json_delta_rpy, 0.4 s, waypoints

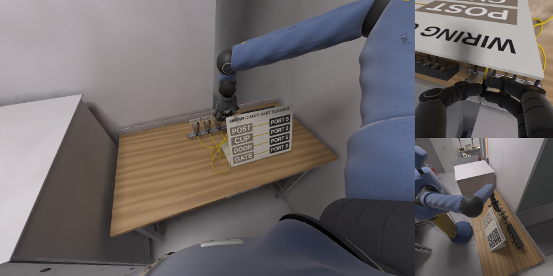R 756 -308 201, 27 -17 -95, -12 97 -21, 4, tips 0 -15 158, 15 11 159, -15 12 160. Base. Head -15 48. Camera 134 -27 767, 64 -17 -75, -26 -97 0

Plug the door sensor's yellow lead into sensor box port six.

{"arm": {"position": {"x": 14.8, "y": -98.8, "z": 0.4}, "rotation": {"roll": -1.3, "pitch": -1.1, "yaw": -2.3}, "grip": 0.00, "thumb": {"thumb_x": 0.0, "thumb_y": 6.5, "thumb_z": -3.0}, "index": {"index_x": 0.0, "index_y": -5.8, "index_z": -2.5}, "middle": {"middle_x": 0.0, "middle_y": -6.8, "middle_z": -3.6}}}
